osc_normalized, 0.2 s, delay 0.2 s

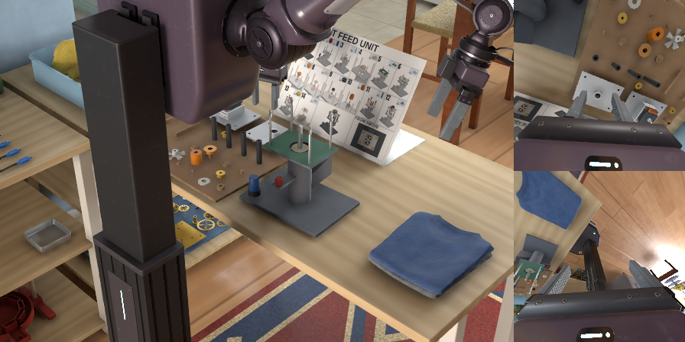R 271 -439 1208, -36 17 -92, -73 -67 16, 110. L 496 210 922, -1 0 -100, -27 96 1, 46. Base. Camera -842 -1053 1914, 60 58 -55, 69 -72 -1

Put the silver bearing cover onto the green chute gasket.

[0.000, 0.000, 0.000, 0.000, 0.000, 0.000, -1.00, 0.105, 0.026, -0.164, 0.006, 0.001, -0.176, 0.16, 0.000, 0.000, 0.000]
